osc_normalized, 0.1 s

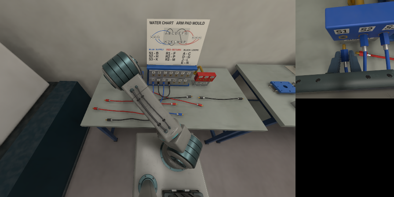R 619 319 908, 58 -2 -82, -3 -100 0, 19. Base. Head 0 55. Camera -4 150 1538, 57 0 -82, 0 -100 0

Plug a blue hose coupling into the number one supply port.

[0.016, 0.000, -0.001, 0.000, 0.000, 0.000, 1.00, 0.000, 0.000, 0.000, 0.000, 0.000]
